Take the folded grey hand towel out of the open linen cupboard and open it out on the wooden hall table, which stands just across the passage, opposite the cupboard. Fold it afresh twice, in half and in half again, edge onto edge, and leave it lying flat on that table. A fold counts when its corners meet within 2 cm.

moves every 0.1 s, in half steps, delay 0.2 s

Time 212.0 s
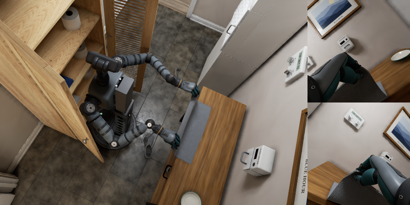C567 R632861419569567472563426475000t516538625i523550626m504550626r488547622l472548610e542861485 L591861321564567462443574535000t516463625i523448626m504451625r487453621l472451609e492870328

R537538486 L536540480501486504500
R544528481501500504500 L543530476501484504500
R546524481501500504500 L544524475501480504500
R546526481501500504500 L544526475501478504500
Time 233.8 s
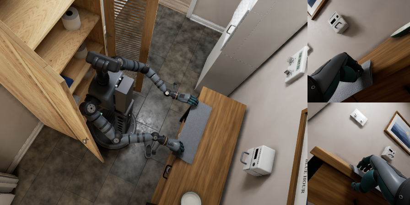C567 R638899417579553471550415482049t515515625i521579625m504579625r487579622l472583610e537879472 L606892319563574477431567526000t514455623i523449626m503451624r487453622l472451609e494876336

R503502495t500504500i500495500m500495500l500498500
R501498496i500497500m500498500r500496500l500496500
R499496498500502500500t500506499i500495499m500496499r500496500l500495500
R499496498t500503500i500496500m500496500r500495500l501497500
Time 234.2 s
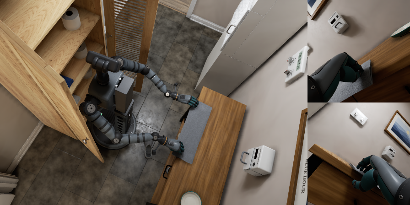C567 R639899416579553470550415482040t515521624i521575625m504576625r488574622l472577610e537879471 L606892319563574477431567526000t514455623i523449626m503451624r487453622l472451609e494876336

R502494499t500504500i500495500m500495500r500495500l501496500
R502494499i500493500m500493500r500494500l500496500
R500494500t500503500i500495500m500495500r500495500l500497500
R500494500t500503500i500495500m500495500r500494499l500495500
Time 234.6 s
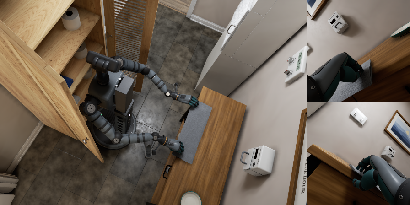C567 R640899416579553470550415481031t515525624i521571625m504571625r487569622l473572610e538879470 L606892319563574477431567526000t514455623i523449626m503451624r487453622l472451609e494876336

R500492500t500504500i500495500m500495500r500495499l500495500
R499492498i500495500m500495500r500494499l500495500
R501492497t500504500i500494500m500494500r500495500l500494500
R501492497t500504500i500494500m500494500r500495500l500494500
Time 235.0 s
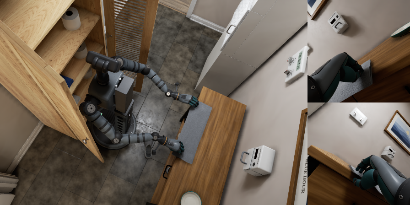C567 R640897416579553470550415481022t515529624i521566626m504566626r487563621l472566610e538878470 L606892319563574477431567526000t514455623i523449626m503451624r487453622l472451609e494876336

R500490500i500494500m500494500r500495500l500494500
R500490500t499504500i500494500m500494500r500495500l500494499
R500492500t499504500i500493499m500494499r500495500l500494499
R499494498t500504500i500493499m500493499r500495500l500494500
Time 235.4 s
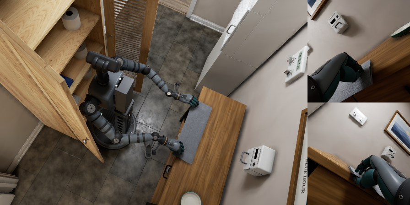C567 R641896415579553470550415481012t515533624i521559626m504559626r487557622l472559610e539878470 L606892319563574477431567526000t514455623i523449626m503451624r487453622l472451609e494876336

R497494499t500505500i500493499m500494499r500495500l500495500
Rt500506500m500494500r500494500l501495500
Rt500507499i499493499m500493499r500494500l501495500
R498498501t500503499i499493499m500493499
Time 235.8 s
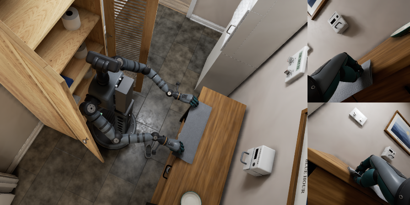C567 R641895415579553470550415481006t515534625i522555626m504555626r487552622l472552609e539877470 L606892319563574477431567526000t514455623i523449626m503451624r487453622l472451609e494876336

R497498499i499492498m501494498
Rt501512497i499494498
Rt501517496i499494498m501495497
Rt501518495
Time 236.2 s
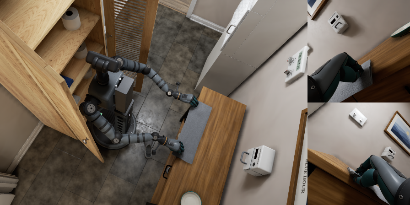C567 R641894415579553470550415482004t514532626i521552626m504552627r487549623l473549609e539877470 L606892319563574477431567526000t514455623i523449626m503451624r487453622l472451609e494876336

Rt501516496
Rt502516495i500493497
Rt502517495
Rt502519495i500492497m501494497
Rt502520494i499492497
Rt502521494i499491497m500494497
Rt502522493m500493497
Rt502523492i499489496
Rt502524491i498488495m501492496
Rt502525491i498487495m501491496
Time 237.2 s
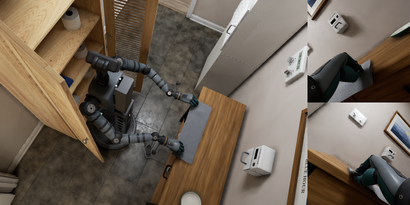C567 R641894415579553470550415482003t515535626i522553626m504552627r487549623l473549609e539877470 L606892319563574477431567526000t514455623i523449626m503451624r487453622l472451609e494876336

hold
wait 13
R499492503503500503500
R501484502504500507500 L501500497499500503500
R508482498506500511500 L507498496499498503500
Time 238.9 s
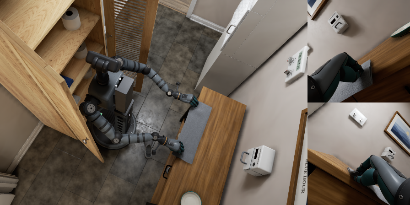C567 R642893416578555471551416481002t515535626i521553626m504552627r487549623l473549609e539877471 L606893318563574477431567526000t514455623i523449626m503451624r487453622l472451609e494876336

R513482494506500511500 L511498494500496500500
R518486492506498511500 L515500493502496499500
R523492488504496513500 L518500492500496500500
R527494487504498513500 L522500491500496500500
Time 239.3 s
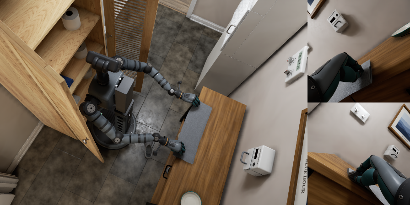C567 R645891415574561473557421478002t515535626i521553626m504552627r487548622l473549609e542872470 L609892317563575478430566525000t514455623i523449626m503451624r487453622l472451609e496873337

R527496487504498513500 L523498488500496500500
R522496489504498511500 L520498489499494498500
R518494490502496508500 L514498491
R509496495501498504500 L504488494501498497500
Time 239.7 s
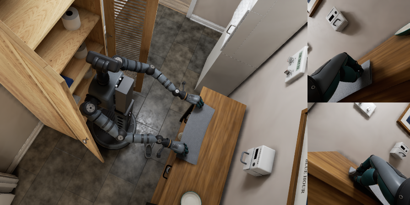C567 R651891412568569477565428477002t515535626i521553626m504551627r487547622l473549609e547865462 L615892315564575480429567522000t514455623i523449626m503451624r487453622l472451609e502868340

R501496497 L495472497499498496500
L484450497498500494500e487488466
R496494499 L478432497e481480456
L472418497499500496500e479480456
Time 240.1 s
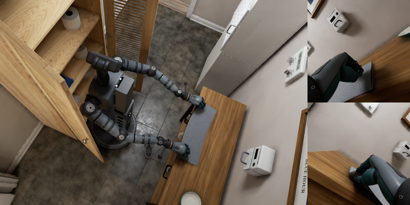C567 R653891411567571477567429477002t515535626i521553626m504551627r487547622l473549609e548863459 L614885314566572480431569521000t514455623i523449626m503451624r487453622l472451609e501866337

R496496501 L470420499499500496500t502487495i497509496m501503499r500496500l500499500e481486466
L479448499t502494498i498505498m501501500l500497500e490492482
Lt501500499i499502499m501500500
Lt501500499
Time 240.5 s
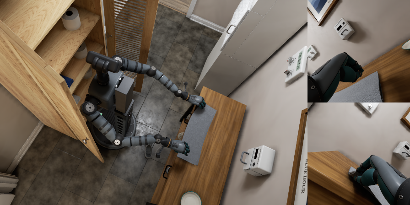C567 R652890411567571477567429477002t515535626i521553626m504551627r487547622l473549609e548863459 L610871314567571480432570520000t514456623i521449626m504450625r487450621l472450609e496863329

R496496501
L496498501
hold
hold
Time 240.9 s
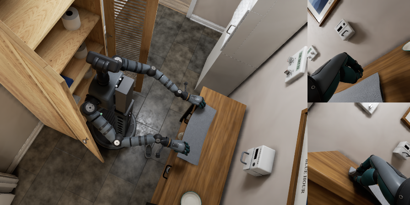C567 R652890411567571477567429477002t515535626i521553626m504551627r487547622l473549609e548863460 L610871314567571479432570520000t515458623i522449626m504451625r487449622l472448609e496863329

hold
hold
R494500502
hold
R496498501
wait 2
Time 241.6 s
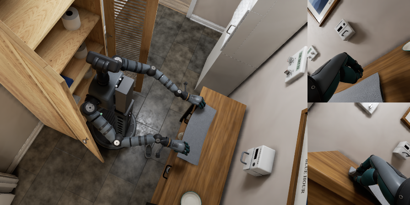C567 R652890411567571477567429477002t515535626i521553626m504551627r487547622l473549609e548863460 L610871314567571479432570520000t515458623i522449626m504451625r487449622l472448609e496863329

R496478501511500488500 L497498503500498500500
R495458504520502477500 L496498506497496499500
R494452506523502474500 L494496508494492500500
R496454508522502472500 L494496513494490502500
R496456508522502472500 L494492515492490502500e497496497
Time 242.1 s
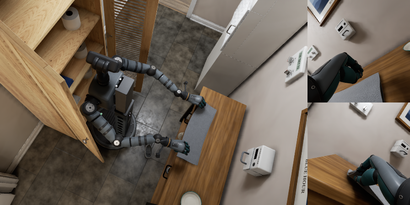C567 R652884412574565483559425470002t514535626i521553626m504552627r487547622l473549609e547863462 L610871314568571480432571518000t515458623i522449626m504451625r487449622l472448609e495863328

R496456508524502476500 L493492517492488501500e497500497
R496454508524502477500e499500503 L493494517492486501500e494500496
R496454508527500479500e499504503 L493494517490488503500e495498497
R495456510529498480500e499502504 L492494515492490502500e496494495
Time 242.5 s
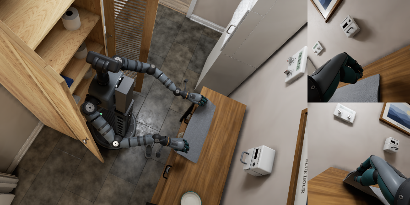C567 R653874414586551492543421455002t514535626i521553626m504552627r487547622l473549609e547864464 L609870318569570482430571508000t515458623i522449626m504451625r487449622l472448609e494863326

R495454512529500480500e500496506 L494494515494490500500e498496494
R495454512529500480500e502492508 L495494510496492499500e499498498
R495456512530498482500e502488508 L496498506496494501500e503498501
R495458512530498482500e502490508 L495498504
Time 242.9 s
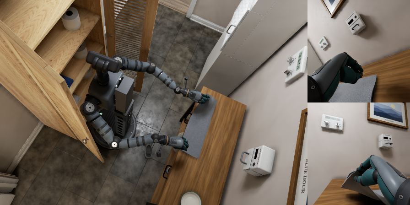C567 R653863417593535504530429437002t513535626i521553626m504552627r487548622l473549609e547863467 L608869321569570483429570497000t515458623i522449626m504451625r487449622l472448609e492863325

R495458512530500482500e501494508
R494458513533498485500e501490510
R493458511532496488500e499488511 Li500502499
R494458513532496488500e499494509
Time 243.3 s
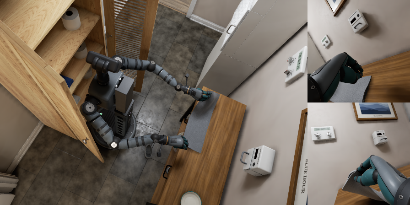C567 R653855420597523510522440423002t513535626i521553626m504552627r487548622l473549609e547861470 L608868322569570484428569495000t515458623i522449626m504451625r487449622l472448609e492863325

R492458513534496489500e501496508
R490460514534496489500e499496511
R492462513530496490500e498496507
R494476506519498494500e500498500
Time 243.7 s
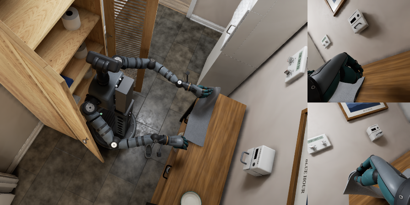C567 R652845423598509518521462410002t512535625i521553626m504552627r487548622l473549609e547859474 L608868322569570484428569496000t515458623i522449625m504451625r487449622l472448609e492863325

Re501500496
hold
R496498501502500499500
hold
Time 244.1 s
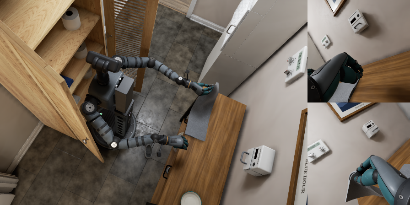C567 R652842424598505520520469407002t512535625i521553626m504552627r487548622l473549609e546859475 L608868322569570484428569496000t515458623i522449625m504451625r487449622l472448609e492863325

hold
hold
hold
hold
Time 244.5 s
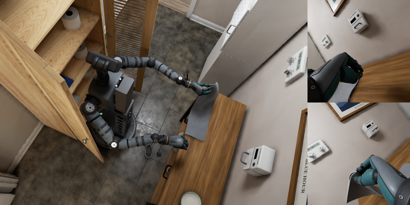C567 R652842424598505520520469407002t512535625i521553626m504552627r487548622l473549609e546859475 L608868322569570484428569496000t515458623i522449625m504451625r487449622l472448609e492863325

hold
hold
hold
R487502473513508500500e503502491
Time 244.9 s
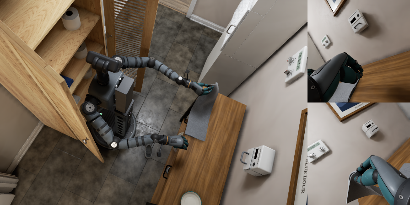C567 R652842424598505520520469407002t512535625i521553626m504552627r487548622l473549609e546859475 L608868322569570484428569496000t515458623i522449625m504451625r487449622l472448609e492863325

R479508448525516500500e502506487
R476510438528518501500e503504484
R476508438528518501500e505500482
R473510437528518501500e506500479
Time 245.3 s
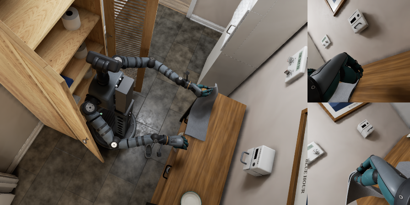C567 R649843415599504511512483402002t512536625i521553626m504553627r487548622l473549609e546859474 L608868322569570484428569496000t515458623i522449625m504451625r487449622l472448609e492863325

R470512434528520501500e505502477
R466514429526520502500e506502473
R463514424526520502500e506502467
R463516426526520502500e505504463
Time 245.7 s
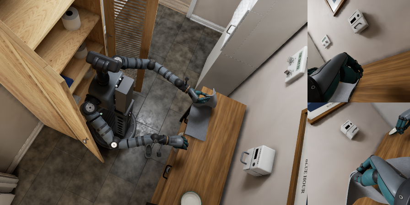C567 R644846402600504499499500400002t511536625i521553626m504553628r487549623l473549609e547860469 L608868322569570484428569496000t515458623i522449625m504451625r487449622l472448609e492863325

R466520429524518503500e504502461 Lt500497499
R470530432525516500500e503502459 L498500501
R470536434525516498500e502504460
R469546438525516500500e502504460
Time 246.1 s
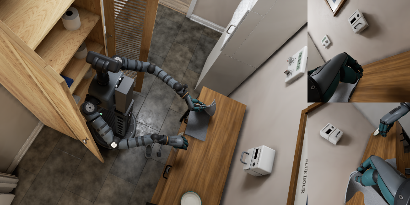C567 R636851384599507485484522404002t511536625i521553626m504553628r487549623l473549609e548862462 L608868322569570484428569496000t515458623i522449625m504451625r487449622l472448609e492863325

R474550445525514500500e500502460
R476554451527516500500e498502463
R478556459527516498500e498504463
R482556464527516498500e496502463
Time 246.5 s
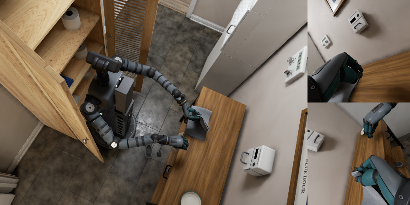C567 R631861372597510477474537411002t510536625i521553626m504553628r487549623l473549609e548863454 L608868322569570484428569496000t515458623i522449625m504450625r487449622l472448609e492863325

R483556468527516498500e496500461
R484552471527514498500e493500460
R485548473526510496500e493502458
R486542477525510494500e493500458
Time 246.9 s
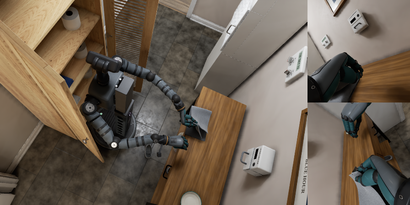C567 R628875363593515467465557426002t510536625i521553626m504554628r487549623l473549609e547864446 L608868322569570484428569496000t515458623i522449625m504450625r487449622l472448609e492863325

R487538481524508496500e491498459
R490524489516506497500
hold
hold
